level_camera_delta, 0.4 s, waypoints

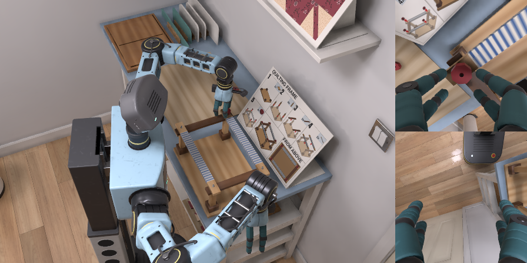R 172 1121 580, 0 100 0, -11 0 99, 112, tips 19 -66 131, 19 66 131, -19 66 131, -19 -66 131. L 120 1251 1178, 0 100 0, -28 0 -96, 42, tips 19 29 131, 19 -29 131, -19 -29 131, -19 29 131. Base. Camera 2259, 1 76 65, 100 -1 0

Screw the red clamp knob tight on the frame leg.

R500500500 L502500484500400500499t500500500i500500500m500500500r500500500 B500500500
